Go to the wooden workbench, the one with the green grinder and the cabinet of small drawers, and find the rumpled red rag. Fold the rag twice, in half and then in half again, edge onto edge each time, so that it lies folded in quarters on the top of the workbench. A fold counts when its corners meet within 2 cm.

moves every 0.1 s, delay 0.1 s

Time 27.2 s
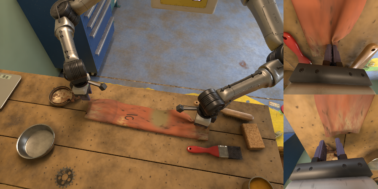C557 R433688372500600500495500400028e410632450 L561694339500600500536500593003e632628373

L500501500
L500506500
L500512501
L500515501
L500513501
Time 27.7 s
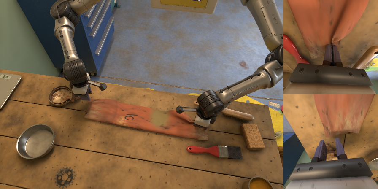C557 R433688372500600500495500400028e410632450 L561699339500600500536500593003e631630374

L500508501
hold
L501503501
hold
L501503501500500500525
hold
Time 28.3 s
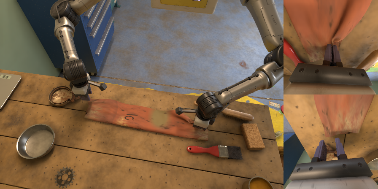C557 R433688372500600500495500400028e410632450 L561700339499600500536500593003e631631374

hold
hold
hold
hold
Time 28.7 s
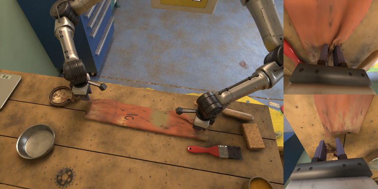C557 R433688372500600500495500400028e410632450 L561700339499600500536500593027e631631374

L500500502
L500490501e502491497
L500477501
L500469499
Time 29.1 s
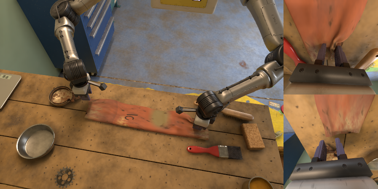C557 R433688372500600500495500400028e410632450 L561695339500600500536500593028e632628373

L501472499
L500483500
hold
hold
